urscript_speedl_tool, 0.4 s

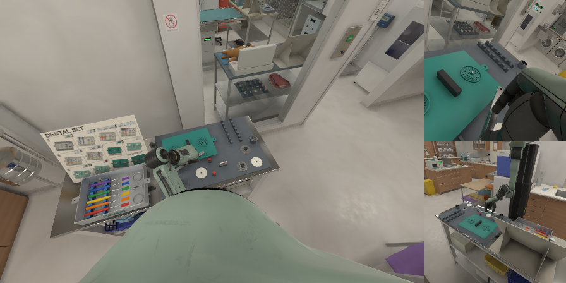R -127 739 394, -3 100 9, 80 -3 59, 19, tips 20 29 148, 20 82 150, 8 54 76, -14 52 67. Base. Camera 1699, 0 82 57, 100 0 0

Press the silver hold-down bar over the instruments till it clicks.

speedl(in_tool([0.087, -0.224, 0.002, 0.06, 0.02, -0.66]), a=5)
rq_move(245)
set_thumb([0.000, -0.003, 0.000])
set_index([0.001, 0.005, 0.001])
set_middle([0.000, 0.000, 0.000])
set_ring([0.000, 0.000, 0.000])
set_base([0.000, 0.000, 0.000])
